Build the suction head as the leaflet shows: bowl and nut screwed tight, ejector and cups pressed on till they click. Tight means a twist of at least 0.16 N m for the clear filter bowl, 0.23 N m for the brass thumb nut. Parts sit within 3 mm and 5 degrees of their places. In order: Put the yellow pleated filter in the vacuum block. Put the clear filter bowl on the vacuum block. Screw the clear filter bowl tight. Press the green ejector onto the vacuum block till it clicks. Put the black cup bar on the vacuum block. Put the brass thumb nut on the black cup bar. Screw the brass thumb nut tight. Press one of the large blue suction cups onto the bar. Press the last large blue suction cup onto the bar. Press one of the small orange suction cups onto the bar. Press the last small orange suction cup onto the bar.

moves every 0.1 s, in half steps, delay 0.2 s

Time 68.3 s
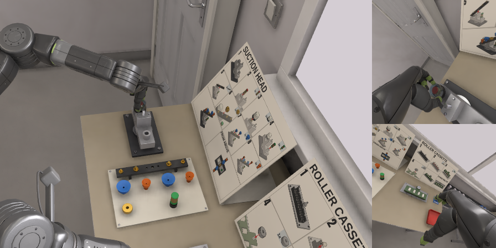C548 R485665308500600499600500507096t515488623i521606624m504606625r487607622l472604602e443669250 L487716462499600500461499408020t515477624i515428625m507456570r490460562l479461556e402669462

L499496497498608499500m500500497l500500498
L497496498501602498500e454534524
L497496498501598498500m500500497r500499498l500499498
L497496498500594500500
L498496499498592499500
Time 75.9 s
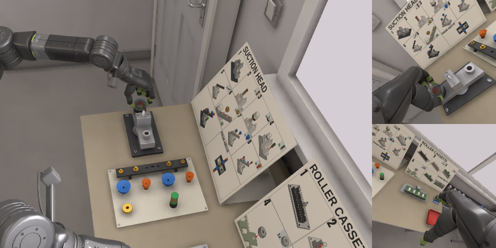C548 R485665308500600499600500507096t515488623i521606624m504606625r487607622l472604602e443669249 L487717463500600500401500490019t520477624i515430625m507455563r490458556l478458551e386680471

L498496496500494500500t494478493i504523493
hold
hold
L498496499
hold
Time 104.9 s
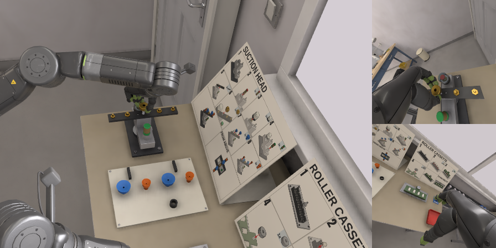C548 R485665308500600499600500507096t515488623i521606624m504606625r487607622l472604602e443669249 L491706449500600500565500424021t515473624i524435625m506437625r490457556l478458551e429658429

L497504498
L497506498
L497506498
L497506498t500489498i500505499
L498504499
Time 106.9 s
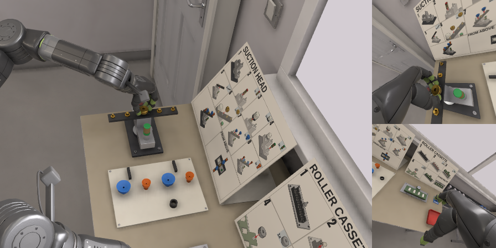C548 R485665308500600499600500507096t515488623i521606624m504606625r487607622l472604602e443669249 L490709450499600501414499450021t515472624i525435625m506436626r490457556l478458551e396670465

L498498496498596499500e489524512
L498498496497594501500
L498496496497592501500e525524496
L498496496498594499500e547532490
L498498496500598500500
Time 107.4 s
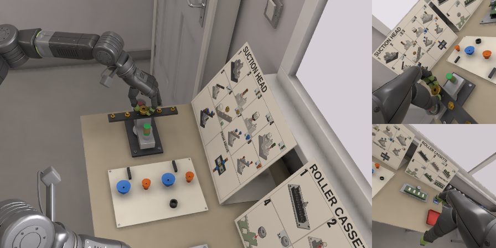C548 R485665308500600499600500506096t515488623i521606624m504606625r487607622l472604602e443669249 L491709450499600501407499537021t514472624i524435625m505436625r490457556l478458551e395677468

L495498497500600500500
L495498497498586499500
L496498495500566500500t502489497i499505499
L495498497500538500500
hold
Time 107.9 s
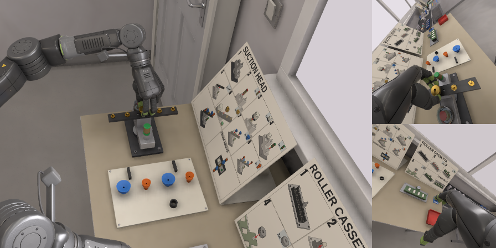C548 R486665308500600499600500507096t515488623i521606624m504606625r487607622l472604602e443669249 L492709450500600500458500591021t514472625i524436625m505437625r490457556l478458551e412680459

L497498498502502501500
hold
hold
L496496500502496501500t502491498i499503500m501504499
L496494500502494501500t501497500i500501500m500501500
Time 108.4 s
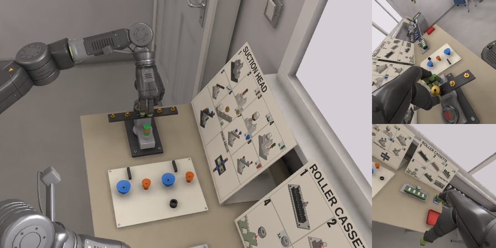C548 R485665308500600499600500507096t515488623i521606624m504606625r487607622l472604602e443669249 L492709449501600499469501595021t515473624i524436625m505437625r490457556l478458551e415680457

L496494500502492501500t500501500i500499500m500499500
L496496500502488501500t500501500
L497496498502468501500t500502499i500498499m500499499
L497496498503442499500t500502500i500497500m500498500e443496539
L496496500501418498500t500504500i500496500m500496500
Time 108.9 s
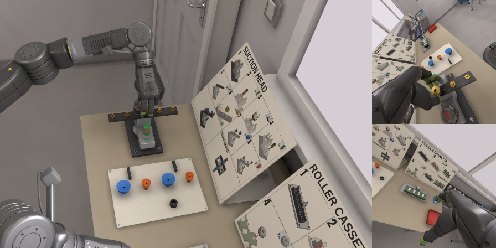C548 R485665308500600499600500507096t515488623i521606624m504606625r487607622l472604602e443669249 L491708449500600500461500592024t514475625i524435625m505435626r490457556l478458551e411680460

L497496498500402500500
L498498499500396500500m500497499
L501496498501402498500m500499499
L500496496501404498500t501499500i500499500m500499500r500501502l500501501e476482505
L500496496501402498500r500502506l501502505
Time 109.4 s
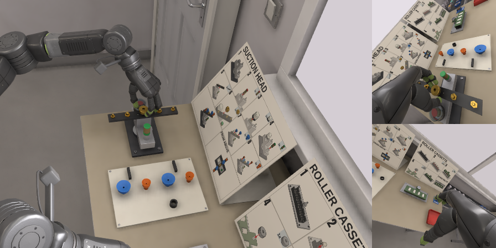C548 R485665308500600499600500507096t515488623i521606624m504606625r487607622l472604602e443669249 L491708450499600500404499527033t514479625i524431625m505430625r490457556l478458551e394680468

L499496497501400498500m501499500r500501505l500502504
L497498498500396500500r500501503l501502506
L499496497500390500500r500502504e550458464
L499498497500388500500l501501504
L498496499502386501500
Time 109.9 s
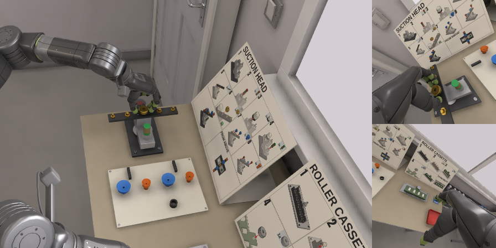C548 R485665308500600499600500507096t515488623i521606624m504606625r487607622l472604602e443669249 L490708449499600499416499445033t515477625i524430625m506429625r490459561l478461556e399672464

L498496499502388501500r500500502e582472434
L498498499501390503500e582474425
L497498498501388503500r500499501e580478417
L498498496499392502500r500499501e578486413
L498500496499404502500e564480408
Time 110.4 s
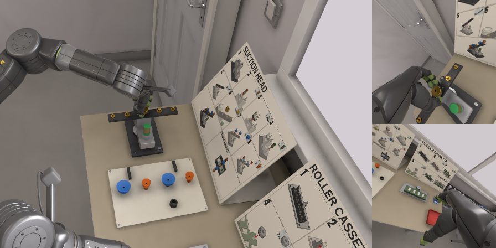C548 R485665308500600499600500507096t515488623i521606624m504606625r487607622l472604602e443669249 L491708449500600500517499401033t515477625i524430625m506429625r490461565l479461559e419664447

L498496496502426501500e551476412
L498492496503460499500
hold
hold
L497498501
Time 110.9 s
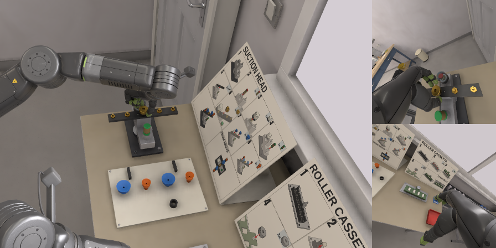C548 R485665307500600499600500507096t515488623i521606624m504606625r487607622l472604602e443669249 L491708448500600500565500424033t515477625i524430625m506429625r490460566l479461559e429660431

Lt500495500i499504500m500504500
L498498499500504500500t500494500
L498498499500506500500i500504500m500505500
L497498501500506500500t500500499i500504500m500505500
L497498501500506500500i500504500m500505500
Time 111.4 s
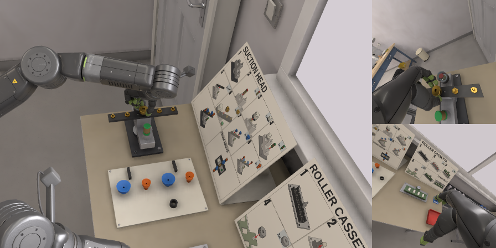C548 R485665308500600499600500507096t515488623i521606624m504606625r487607622l472604602e443669249 L491708449500600500564500423026t515474625i523433625m506433625r490460566l479461559e429660432

L498498499498508499500i500502500m500499500
L498498496498520499500t500493499i500500499m500500499
L497498498500540500500t501489498i499502499m500502498r500500497l500499498
L497498498500564500500t501489498i499504499m500505498l501500497e456474537
L496498500500588500500t500490498i499505499r500500497l501500497
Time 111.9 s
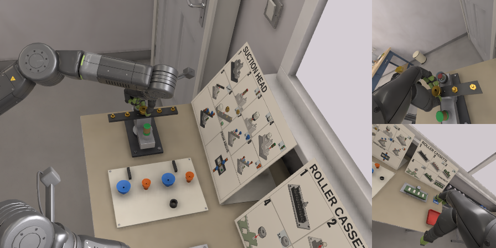C548 R485665308500600499600500507096t515488623i521606624m504606625r487607622l472604602e443669249 L491708449500600499553499415024t515474624i524434625m506434625r490460566l479461559e425658435

L496498500500606500500i499506499r500500497l501499497e428506581
L498498499498610499500t499490498r500500497l501500497e427536592
L498498499498610499500t498490498r500500497l500500498e428550585
L498498499501612498500r500500497l500500498
L498498499501610498500m500505499l500499498
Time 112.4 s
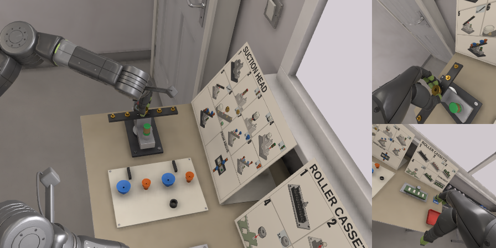C548 R485665308500600499600500507096t515488623i521606624m504606625r487607622l472604602e443669249 L491708449499600499467499406022t517472624i523434625m506435625r490460561l479461555e406661456

L498498499498608499500
L498500499498604499500r500499498l500499498
L498500499498600499500
L498498499500594500500
L498498499500594500500i500506498r500499499l500499499e503514502
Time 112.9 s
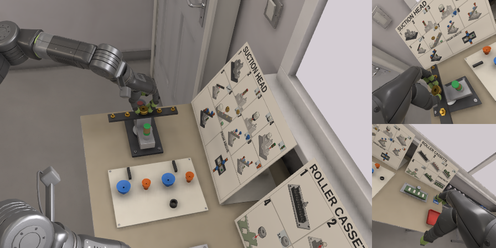C548 R485665308500600499600500507096t515488623i521606624m504606625r487607622l472604602e443669249 L491708449499600500401499486022t515472624i523435626m506435625r490459557l479459552e393674468

L498498499498594499500e525518496
L498498499498596499500e548530488
L499500497500602500500t499490497r499498499
L499500497501602498500
L498498496501588498500
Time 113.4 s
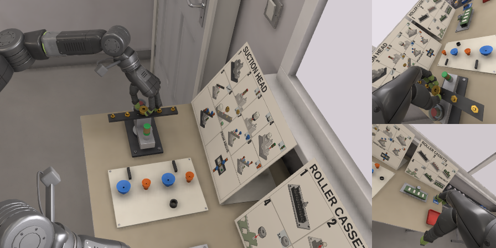C548 R485665308500600499600500507096t515488623i521606624m504606625r487607622l472604602e443669249 L491708450499600500421500561021t515472624i524435625m506435625r490458556l478458551e402680465

L498498496500566500500
L498496496500534500500
L497496498502510501500
L497496498502502501500
hold
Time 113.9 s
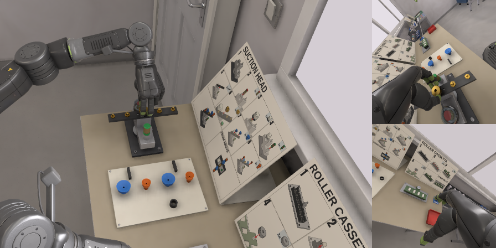C548 R485665308500600499600500507096t515488623i521606624m504606625r487607622l472604602e443669250 L491708449500600499468501595022t515473624i524436625m506436625r490457556l478458551e415680457

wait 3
L498496496
L499496495
hold
hold
L498498496500498500500t500493499i499502500m500502499
L498498496500496500500t500499500i500501500m500501500
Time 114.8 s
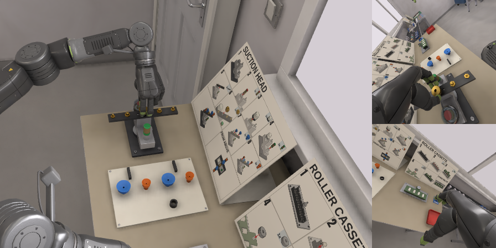C548 R485665308500600499600500507096t515488623i521606624m504606625r487607622l472604602e443669249 L492708449500600500468500595022t515473624i524436625m506436625r490457556l478458551e415679457

L498496496500494500500t500501500i500499500m500499500
L498496496500490500500t500501500i500498500m500498500
L498498496500468500500t500501500i500497500m500497500
L497498498503444499500t500501500i500497500m500497500e446500538
L496496500503420499500t501501499i500497500m500497500
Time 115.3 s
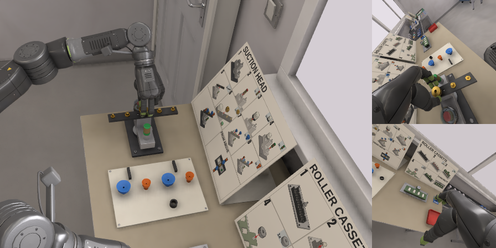C548 R486665308500600499600500507096t515488623i521606624m504606625r487607622l472604602e443669249 L492708449500600500456500590027t514476625i524434625m506434625r490457556l478458551e411680460

L496496500500402500500
L498500499498398499500t501500500i500498500m500498500r500501502l500501501
L499498497499402497500m500498500r500502506l501502505e456492516
L499496497499404497500i500498500r500502504l500502504
L498496496500404500500r500503504l501501506
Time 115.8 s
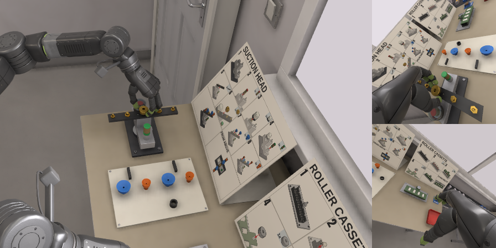C548 R485665308500600499600500507096t515488623i521606624m504606625r487607622l472604602e443669249 L491708449499600501403499526031t515477624i524431625m506430625r490458558l478459552e394680468

L498498496500398500500r500501505e517472487
L499498497500394500500l501500504
L498496499500392500500
L498498499502388501500r500500502e567456451
L498498499502386501500r500500501
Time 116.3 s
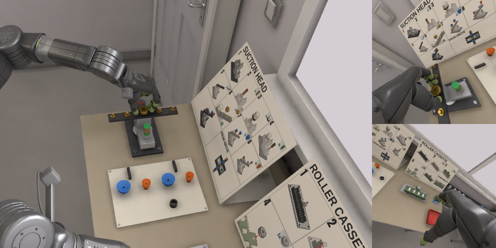C548 R485665308500600499600500507096t515488623i521606624m504606625r487607622l472604602e443669249 L490708449500600499422499437032t515477624i524429625m506429625r490460565l479461559e399673465

L498494499501386503500
L497498498499388502500e584476426
L498498496499388502500e580476417
L498498496501392503500e577482410
L496500495501402503500e567480407
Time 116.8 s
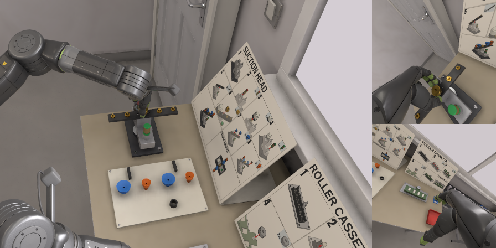C548 R485665308500600499600500507096t515488623i521606624m504606625r487607622l472604602e443669249 L491708449501600499516499401032t515477624i524429625m506429625r490460566l479461559e419664447

L498498496500424500500e549480418
L498492496501462498500
L497494498500490500500
hold
hold
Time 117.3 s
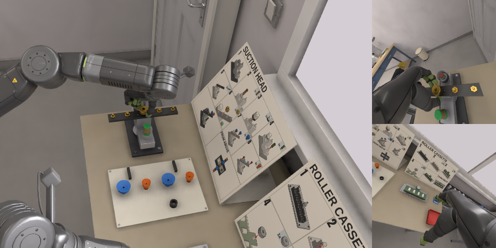C548 R485665308500600499600500507096t515488623i521606624m504606625r487607622l472604602e442668249 L491708448500600500565499424032t515477624i524429625m506429625r490460566l479461559e429661432

hold
L498498499500502500500t500498500i500501500m500501500
L498496499500506500500t500495500i500504500m500505500
L498496499500506500500
L498498499500506500500t500496500i500504500m500505500
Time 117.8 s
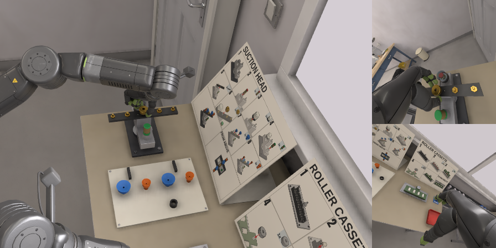C548 R485665308500600499600500507096t515488623i521606624m504606625r487607622l472604602e442669249 L491708448500600499564500423029t515475624i524431625m506431625r490460566l479461559e429661432

L498498499501508498500t500496500i500504500m500505500
L498496499501514498500t500498500i499500500m500501500
L498496499500534500500t500494498i499502499m500502498r500499499l500500499e480482514
L498498496500556500500t500489497i499504499m500504498r500500497l500500497
L497498498500582500500t500491497
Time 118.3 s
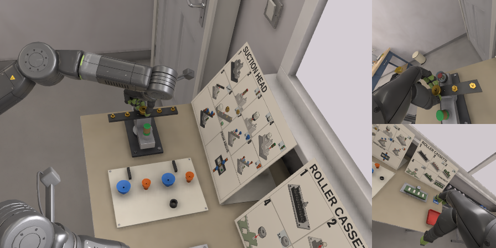C548 R485665308500600499600500507096t515488623i521606624m504606625r487607622l472604602e442669249 L491708448500600500551500414023t515472625i523433625m506434625r490460566l479461559e426658435

L497498501500602500500r500500497
L498498499500608500500m500505498r500500497l501499498e427520583
L499496497498610499500t500491498m500505498l501499498e429548588
L501496498498610499500i499505499r500500497l501499498e430562582
L499496497500610500500r500499497l500500498
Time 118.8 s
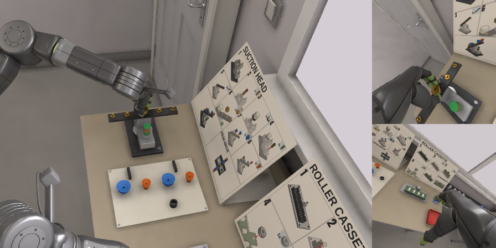C548 R485665308500600499600500507096t515488623i521606624m504606625r487607622l472604602e443669249 L490708449499600500463499407022t515471624i524433625m506434625r490460561l479460555e407660454

L499496497500610500500l500500498
L499496497498606499500
L498496496499602497500t502490498i500503499r500499498l500499498e464532526
L498496496501596498500
L498496496501592498500
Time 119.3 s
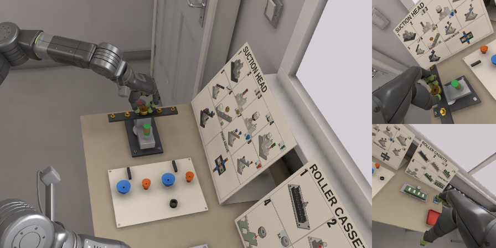C548 R485665308500600499600500507096t515488623i521606624m504606625r487607622l472604602e443669249 L491708449499600500401499489022t514471624i523434625m506435625r490459557l478459552e393673467

L498496496500594500500t502490497r500499499
L498496496500594500500e542528492
L499498495500600500500
L499496495498602499500
L499496495500596500500
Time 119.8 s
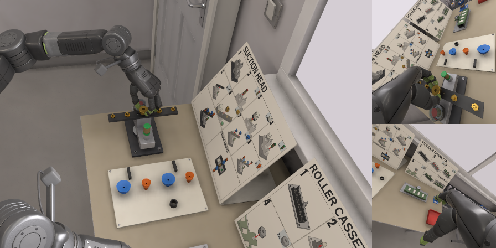C548 R485665308500600499600500507096t515488623i521606624m504606625r487607622l472604602e443669249 L491708450500600501429499570022t515472624i524434625m506435625r490458556l478459551e400680466

L497496494500578500500
L497496494500546500500
hold
Lt500489497m500502499r499499499
Lt499488497
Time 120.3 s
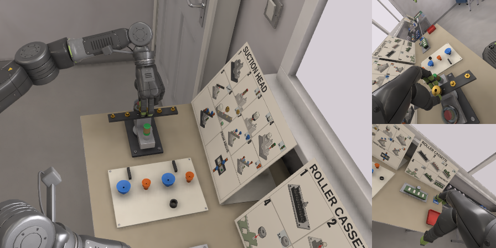C548 R486665308500600499600500507096t515488623i521606624m504606625r487607622l472604602e442669249 L492708450501600499468501595022t516473624i524435625m506436625r490458556l478459551e415680457

L496496495t500491498i500502499r500499500
L496496495502498501500t500497500i500501500m500501500r501500500
L496498495502496501500t501501500i500499500m500500499
L496498495502494501500t501501500i500498500m500499500r500501500
L495498497501488503500t501501500i500497500m500498500
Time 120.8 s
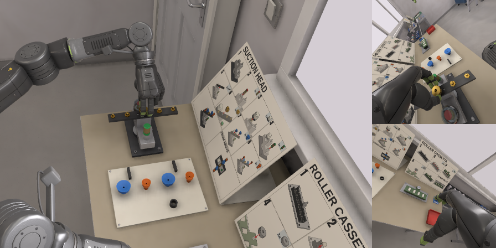C548 R485665308500600499600500507096t515488623i521606624m504606625r487607622l472604602e442669249 L492708449501600499467501594024t515474625i524435625m506435625r491457556l478459551e414680457

L497498498501468503500t501501499i500497500m500497500
L498498499502444501500m500497500
L496498500502420501500t500501499e428498544
L497496498500402500500t500501500
L498496496501398498500i500499500m500499500r500501504l500501501
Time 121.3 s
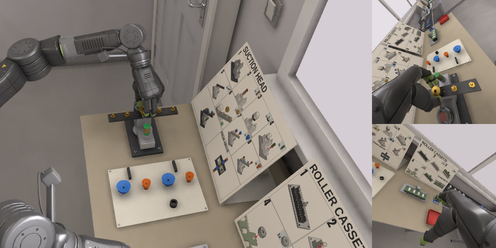C548 R485665308500600499600500507096t515488623i521606624m504606625r487607622l472604602e443669249 L491709449499600501432499574030t516476624i524431625m506432624r490458556l478459551e403680464

L499498497501402498500t499500501m500498501l501502505
L499498497500404500500r500503505
L499498497500404500500r500501505l500501503e495480497
L499496497501400498500i500499501r500500504l500500502
L498494499501394498500r500499504l500500502
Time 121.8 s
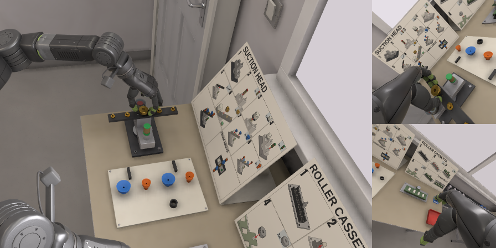C548 R485665308500600499600500507096t515488623i521606624m504606625r487607622l472604602e443669249 L491709449499600500400499491032t515477625i524430625m506430625r490461562l479461556e393678468

L498496499500390500500r500500502e553458464
L499498497500388500500r500500502l500500502
L499496497502386501500
L498498496501386503500e585472431
L498498496499388502500e582474425
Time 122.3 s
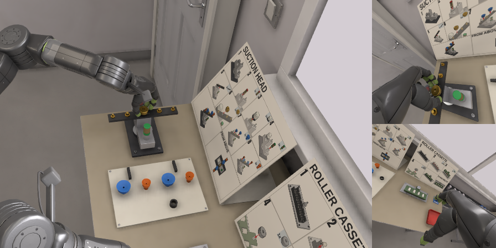C548 R485665308500600499600500507096t515488623i521606624m504606625r487607622l472604602e443669249 L491708449500600499455500411032t515477625i524429626m506430625r491460566l478461559e407669459

L497498498501388503500e578474416
L497496498501392503500e574480411
L497496498501404503500e563478407
L497498498500424500500e550480416
L499492497501462498500
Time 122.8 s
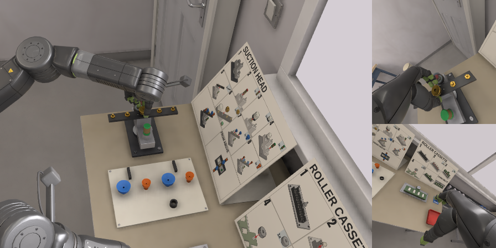C548 R486665308500600499600500507096t515488623i521606624m504606625r487607622l472604602e443669249 L491709448499600500557500418032t515477625i524429626m506430625r490460566l478461559e426662437

hold
hold
hold
L498498499500500500500
Lt500497500i500503500m500502500
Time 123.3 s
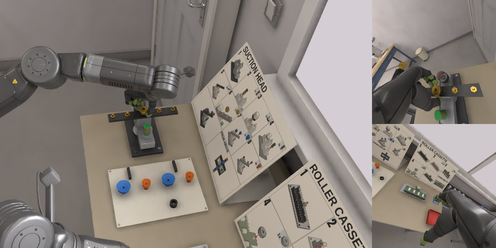C548 R485665308500600499600500507096t515488623i521606624m504606625r487607622l472604602e443669249 L491708448500600500565500424032t515477625i524429626m506430625r490460566l478461559e429661432

L497498498500502500500t500494500i500507500m500505500
L496498500500504500500m500505500
L496496500500506500500t500494500i500507500m500505500
L497498498500506500500t500499500i500501500m500503500
L497498498500508500500t500494498i499504498m500502499r500500499
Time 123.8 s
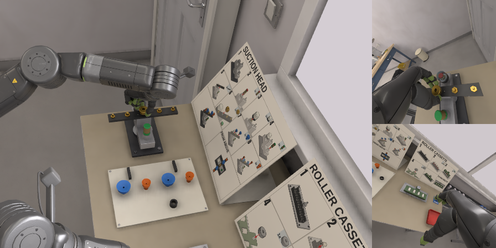C548 R485665308500600499600500507096t515488623i521606624m504606625r487607622l472604602e443669249 L491708448500600500562500422024t515473625i524434627m506434626r490460566l478461559e428660432

L498498496500512500500t501490497i499507498m500503498r500500497l501500498
L498498499500528500500t501487496i499509497m500505497
L498498499500552500500m500505498r500500497l501499497e468478528
L498498499500578500500r500500497
L497498498498598499500m500504499l500500498
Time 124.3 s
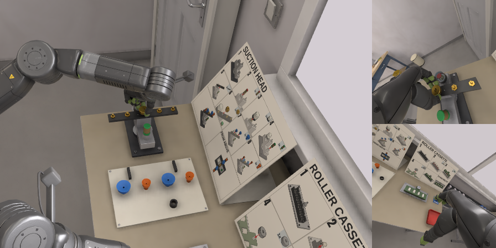C548 R485665308500600499600500507096t515488623i521606624m504606625r487607622l472604602e443669249 L491709448499600500543500410022t516472624i524435626m506435625r491460563l479460557e424657437

L497498498498608499500r499500497l500500498e426516584
L497498498498610499500e426542589
L499498497500610500500t499489497r500500497l500499498e429560584
L499496497500610500500
L497496498498610499500
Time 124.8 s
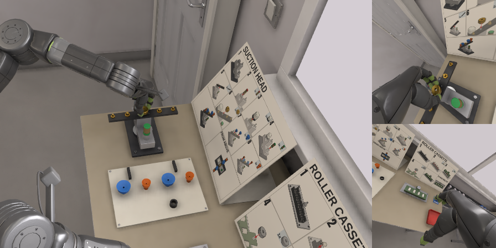C548 R485665308500600499600500507096t515488623i521606624m504606625r487607622l472604602e443669249 L490709449499600500449499414021t516471624i525435626m506435625r490460559l479460554e404663458

L497496498498608499500r500499498l500499498
L498496496501602498500
L498498496498598499500e479526516
L497498498498594499500t502489497m500505498r499499499
L497496498500592500500
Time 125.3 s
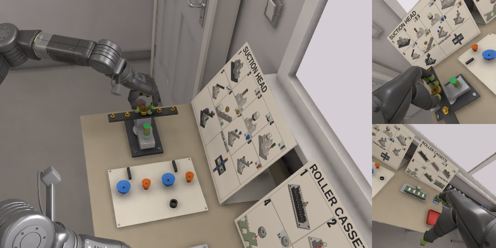C548 R485665308500600499600500507096t515488623i521606624m504606625r487607622l472604602e443669249 L491709449499600500400499495021t514471624i524435625m506435625r490459557l478458551e392675468

L498496499500594500500e539528492
L498498496500600500500r500498499
L498498496500602500500
L498498496500594500500
L498498496498582499500
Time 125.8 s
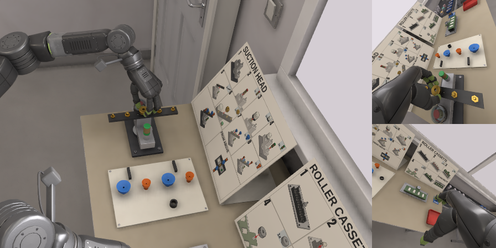C548 R485665308500600499600500507096t515488623i521606624m504606625r487607622l472604602e443669249 L491709450499600501433499575021t515472624i524435625m506435625r490457556l478458551e403680464

L496498495500552500500
L496498495501520498500
hold
L498496496502500501500
L498496496
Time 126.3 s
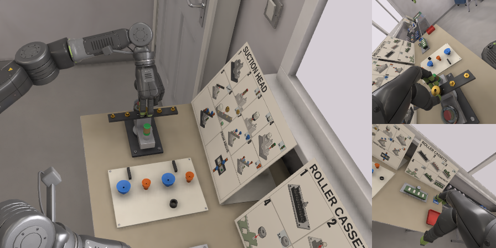C548 R485665308500600499600500507096t515488623i521606624m504606625r487607622l472604602e443669249 L491709449501600499468501595021t515472624i524436625m506436625r490457555l478458551e414680457

hold
Lt501490498i499505499m500503499
L498498496502498501500t500496500i499502500m500501500
L498498496502494501500t500501500i500499500m500499500
L497498498503492499500
L497498498503490499500t500501500i500498500m500498500
